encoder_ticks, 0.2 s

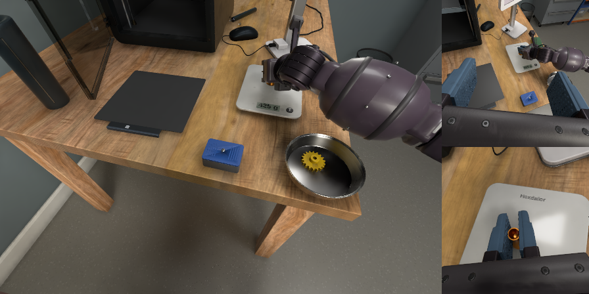R joints 99 42 -58 90 22 -55 -123, 887 11 53, 78 31 -54, 36 -93 0, 12. L joints 10 102 81 144 83 -63 -127, 549 235 426, 85 -38 -35, -42 -91 -3, 94. Torso joints 56. Camera 346 19 376, 59 16 -79, 26 -97 0
3177,2526,1392,3070,2295,1417,650,12,2163,3210,2974,3685,2990,1326,605,94,56

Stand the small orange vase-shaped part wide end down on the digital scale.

3177,2526,1391,3069,2299,1415,648,36,2165,3211,2976,3685,2992,1324,605,94,55
